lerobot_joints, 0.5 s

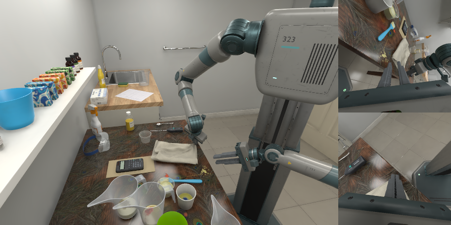R joints -35 49 -24 124 33 -99 -126, 30 -401 827, -49 -18 -85, 13 95 -28, 2. L joints 12 18 -93 110 -4 -32 102, 162 -216 881, 8 -86 -50, -4 -50 86, 20. Torso joints 932. Camera 862 -38 1508, -73 -50 -46, -56 83 0
{"right_j1.pos": -35.2, "right_j2.pos": 49.1, "right_j3.pos": -24.2, "right_j4.pos": 124.1, "right_j5.pos": 32.6, "right_j6.pos": -99.3, "right_j7.pos": -126.1, "right_grip.pos": 2, "left_j1.pos": 11.8, "left_j2.pos": 18.5, "left_j3.pos": -93.3, "left_j4.pos": 109.8, "left_j5.pos": -3.6, "left_j6.pos": -31.7, "left_j7.pos": 101.6, "left_grip.pos": 16, "t1.pos": 932.1}

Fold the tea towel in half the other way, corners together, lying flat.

{"right_j1.pos": -37.7, "right_j2.pos": 50.7, "right_j3.pos": -23.3, "right_j4.pos": 126.9, "right_j5.pos": 32.9, "right_j6.pos": -99.1, "right_j7.pos": -124.6, "right_grip.pos": 14, "left_j1.pos": 11.8, "left_j2.pos": 18.5, "left_j3.pos": -93.3, "left_j4.pos": 109.7, "left_j5.pos": -3.6, "left_j6.pos": -31.7, "left_j7.pos": 101.6, "left_grip.pos": 16, "t1.pos": 932.1}
